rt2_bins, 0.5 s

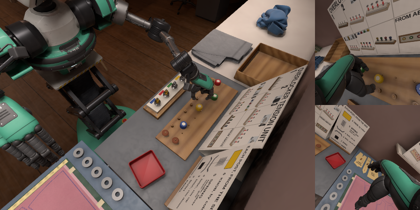R 452 -281 1122, 0 0 -100, 100 0 0, 96, tips 15 -12 123, 21 106 124, 4 106 125, -13 107 122, -28 104 102. L 611 253 890, -1 0 -100, -78 -63 1, 27, tips 15 -18 125, 15 -76 126, 7 -44 74, -10 -40 66, -22 -39 60. Base. Camera 793 -237 1525, -39 43 -81, 76 65 -3

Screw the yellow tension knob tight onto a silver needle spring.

0 128 128 128 128 128 128 0 128 128 128 128 128 128 128 128 128 128 128 128 128 128 128 130 129 123 127 128 130 185 128 128 128 128 128 128 128 128 128 128 128 128 128 128 128 128 128 128
